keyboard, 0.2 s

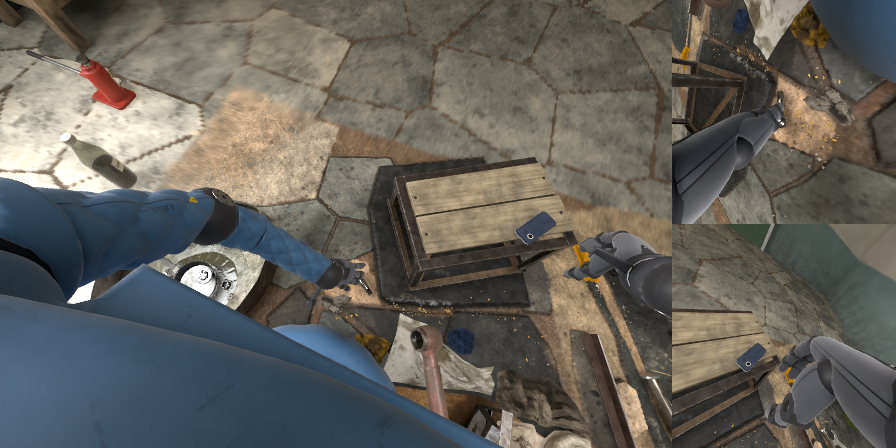R 474 515 119, 0 100 0, 76 0 65, 50, tips 17 13 124, 27 80 125, 6 80 124, -13 41 66. L -18 845 175, -41 80 44, -86 -50 12, 28, tips 58 -103 74, 33 -142 97, 6 -153 102, -22 -144 97. Camera 964, 0 93 36, 100 0 0

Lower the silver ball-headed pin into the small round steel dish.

L> d8 w8 i3 e7 j1 x1
